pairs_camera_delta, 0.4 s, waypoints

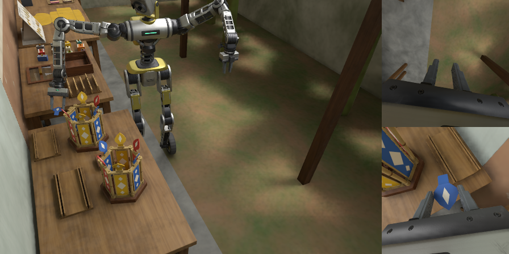R -808 -115 1815, -5 100 0, -98 -4 -21, 53. L 224 -351 1861, -5 78 63, 91 -23 35, 30. Base. Camera 1233, 5 -77 -63

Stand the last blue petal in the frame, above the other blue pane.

R: position x=-3 y=-86 z=-60 rotation rx=+17.0 ry=-20.4 rz=+1.3 grip=-5 | L: position x=+0 y=+0 z=+0
